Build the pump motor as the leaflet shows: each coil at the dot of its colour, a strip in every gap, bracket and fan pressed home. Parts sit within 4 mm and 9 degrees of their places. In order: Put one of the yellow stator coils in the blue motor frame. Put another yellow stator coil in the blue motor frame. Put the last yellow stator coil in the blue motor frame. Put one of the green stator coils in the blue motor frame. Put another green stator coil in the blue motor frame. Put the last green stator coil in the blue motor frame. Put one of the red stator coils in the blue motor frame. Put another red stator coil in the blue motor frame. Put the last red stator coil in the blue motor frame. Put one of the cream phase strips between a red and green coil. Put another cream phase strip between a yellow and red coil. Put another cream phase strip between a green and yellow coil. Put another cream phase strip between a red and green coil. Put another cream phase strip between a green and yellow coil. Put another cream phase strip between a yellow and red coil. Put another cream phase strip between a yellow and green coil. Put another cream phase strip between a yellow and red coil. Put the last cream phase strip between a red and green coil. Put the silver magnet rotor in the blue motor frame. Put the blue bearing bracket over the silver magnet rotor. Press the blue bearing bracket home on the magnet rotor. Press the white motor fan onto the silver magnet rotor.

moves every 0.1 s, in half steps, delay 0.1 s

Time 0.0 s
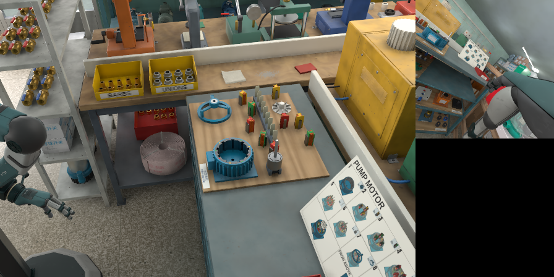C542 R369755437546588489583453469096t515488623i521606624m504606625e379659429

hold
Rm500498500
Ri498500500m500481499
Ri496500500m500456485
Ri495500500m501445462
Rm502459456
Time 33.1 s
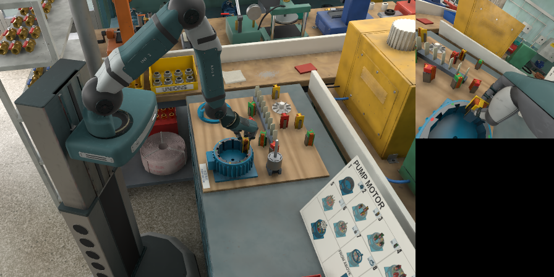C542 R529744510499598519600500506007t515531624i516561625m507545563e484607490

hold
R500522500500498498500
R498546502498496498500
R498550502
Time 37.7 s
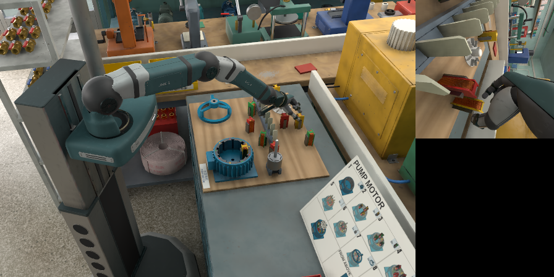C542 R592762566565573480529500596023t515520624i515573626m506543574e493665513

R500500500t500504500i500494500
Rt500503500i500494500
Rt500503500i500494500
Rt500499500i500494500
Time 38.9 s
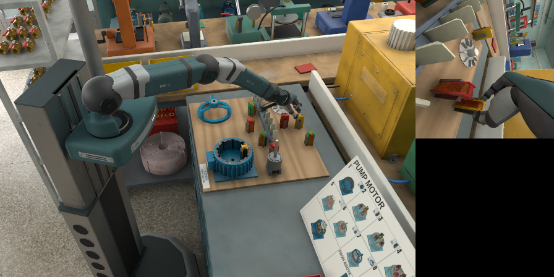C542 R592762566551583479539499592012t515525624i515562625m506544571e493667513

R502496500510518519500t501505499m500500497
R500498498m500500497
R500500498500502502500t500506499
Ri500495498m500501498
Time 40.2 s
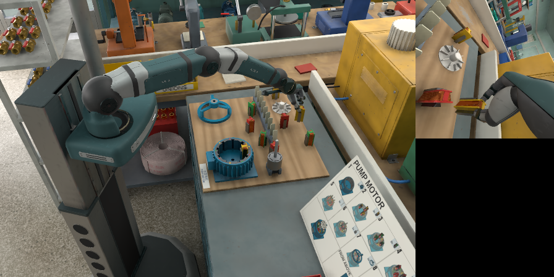C542 R592748566538590478550500587009t515529624i516560625m507545564e494660512

R490368497
R475376494
R461390493500498502500
R441426491498496500500
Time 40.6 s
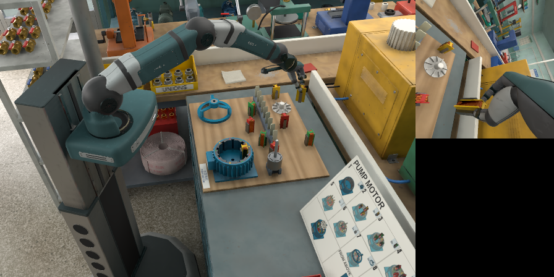C542 R588722566539590479549499587008t516529624i516559625m507545563e490635511

R423462488498494500500
R398484484500494502500
R380490481500494502500
R376492478500492502500
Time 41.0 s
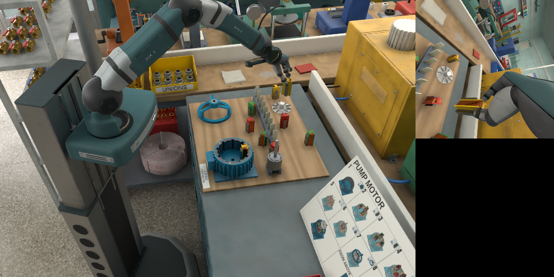C542 R570714563540590480546499589008t516529624i516559625m507545563e481615508

R384492481498492502500
R411494485498492502500
R439496491
R468500497500498502500
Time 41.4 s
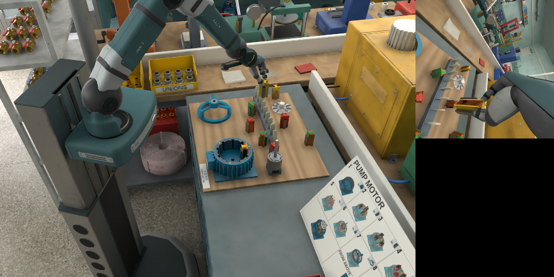C542 R548712559541590482540500591008t517529624i516559625m507545563e470601505

hold
hold
R500498500
Rt502534486 B499500500
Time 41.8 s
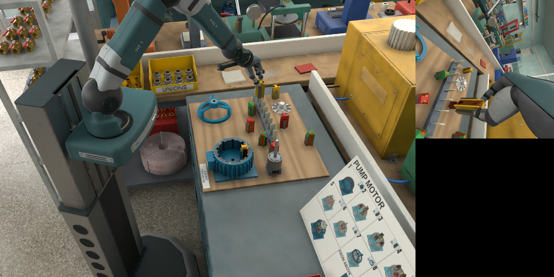C542 R546713559540590483540500592008t517529624i516559625m507545563e468599505

B491500504
B477500510
B462500515
B451499519
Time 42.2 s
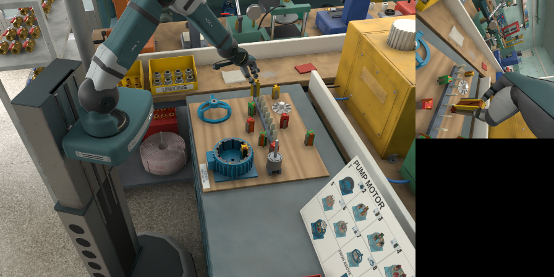C542 R539713563540590484538500592008t516529624i516559625m507545563e464599507

B445499523
B445499522
B451499519
B461500516
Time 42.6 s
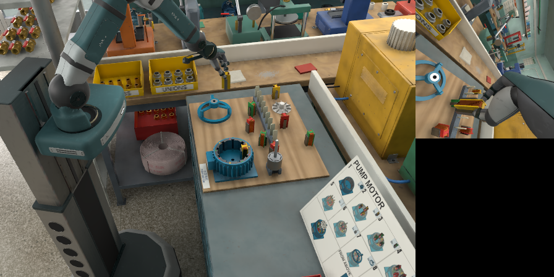C542 R509713577541590486532500595008t516529624i516559625m507545563e440599516

B475500510
B488500503
B488500489
B476501470
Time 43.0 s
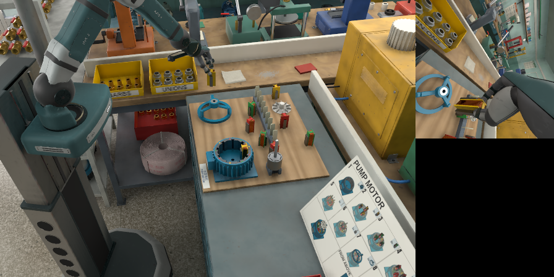C542 R498713581542590487530500595008t516529624i516560625m507545563e427599520

R496496498t501534485 B461502453
B451503442
B447503439
R502500498 B449503441
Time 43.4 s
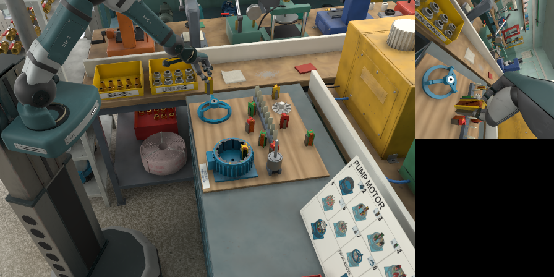C542 R494712565539590481544500590008t515529624i516560625m507545563e417599515

B457502450
B470501465
R502500500 B485501483
B501500493
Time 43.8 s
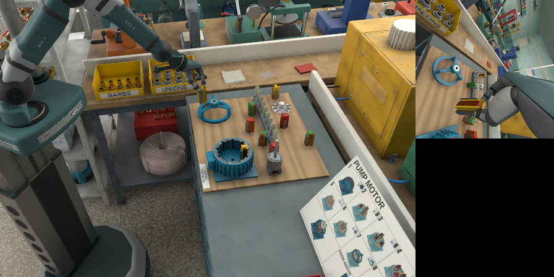C542 R488712551537590476555500583008t515529624i516560625m507545563e403599512

R506502502 B517500493
B531500486
R504500496 B542500480
B551499474
